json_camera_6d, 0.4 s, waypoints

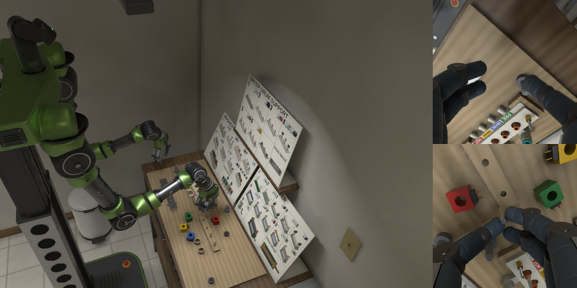R -51 298 1585, -16 75 64, -99 -14 -8, 0, tips 0 -9 145, 12 9 147, -12 5 145. L -287 68 1805, -3 76 64, 54 -53 65, 39, tips 0 29 146, 12 -27 146, -12 -27 146. Base. Camera 1353, 4 -76 -65
{"right": {"position": [-0.051, 0.298, 1.585], "rotation": [-0.027, 0.645, -0.764, -0.987, -0.138, -0.081], "gripper": 0.000, "thumb": [0.000, -0.009, 0.145], "index": [0.012, 0.009, 0.147], "middle": [-0.012, 0.005, 0.145]}, "left": {"position": [-0.287, 0.068, 1.805], "rotation": [-0.841, -0.368, 0.396, 0.540, -0.530, 0.654], "gripper": 0.039, "thumb": [0.000, 0.029, 0.146], "index": [0.012, -0.027, 0.146], "middle": [-0.012, -0.027, 0.146]}, "base": [0.000, 0.000, 0.000]}

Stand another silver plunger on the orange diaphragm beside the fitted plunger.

{"right": {"position": [-0.086, 0.176, 1.684], "rotation": [-0.040, 0.641, -0.766, -0.986, -0.149, -0.073], "gripper": 0.001, "thumb": [0.000, -0.006, 0.144], "index": [0.012, 0.004, 0.146], "middle": [-0.012, 0.004, 0.145]}, "left": {"position": [-0.287, 0.068, 1.806], "rotation": [-0.841, -0.367, 0.397, 0.540, -0.529, 0.655], "gripper": 0.039, "thumb": [0.000, 0.029, 0.146], "index": [0.012, -0.028, 0.147], "middle": [-0.012, -0.028, 0.147]}, "base": [0.000, 0.000, 0.000]}
